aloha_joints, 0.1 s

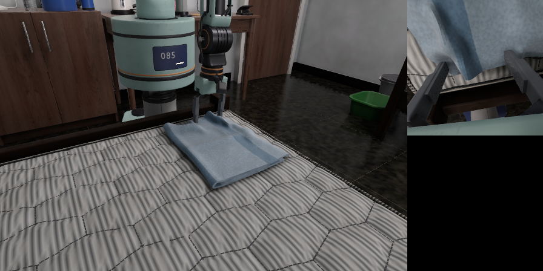R joints -2 59 -4 115 -4 6 4, 479 -26 574, 0 -6 -100, 0 -100 6, 80. Torso joints 29. Camera 1078 -413 914, -74 46 -50, 52 86 2
[-0.034, 1.026, -0.066, 2.008, -0.069, 0.104, 0.070, 1.00, 0.029]

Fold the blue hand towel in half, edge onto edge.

[-0.051, 1.022, -0.078, 2.009, -0.065, 0.108, 0.077, 0.87, 0.029]
